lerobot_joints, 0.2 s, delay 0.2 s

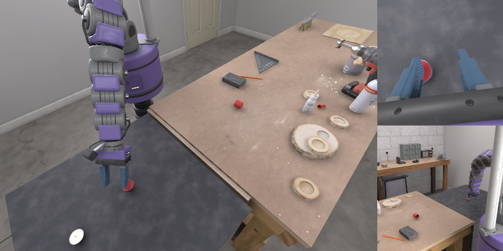R joints 22 19 -30 20 -150 -2 21, 710 31 921, 57 -11 -82, -20 -98 0, 54. Torso joints 166. Base. Camera 985 274 1469, -67 3 -74, 9 100 -4
{"j1.pos": 22.2, "j2.pos": 18.6, "j3.pos": -29.7, "j4.pos": 19.9, "j5.pos": -150.0, "j6.pos": -1.7, "j7.pos": 21.0, "grip.pos": 57, "t1.pos": 165.6, "forward.pos": 0.0, "left.pos": 0.0, "turn_left.pos": 0.0}

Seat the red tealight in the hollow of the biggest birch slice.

{"j1.pos": 27.0, "j2.pos": 19.3, "j3.pos": -32.5, "j4.pos": 18.5, "j5.pos": -164.5, "j6.pos": -2.4, "j7.pos": 37.0, "grip.pos": 57, "t1.pos": 165.6, "forward.pos": -0.1, "left.pos": -0.1, "turn_left.pos": 0.0}
